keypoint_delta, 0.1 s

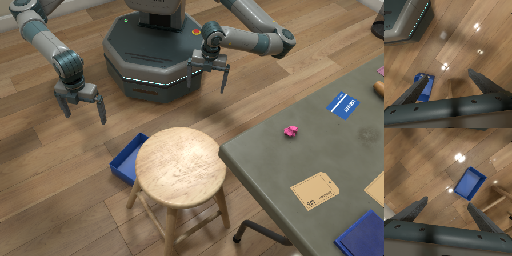R -341 909 727, 0 100 0, 98 0 -18, 128. L 112 909 913, 0 100 0, 98 0 -18, 128. Camera 1295, 5 79 61, 100 -6 0

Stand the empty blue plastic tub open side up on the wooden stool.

R501527500500500500500500500 L499528500501500500501500501
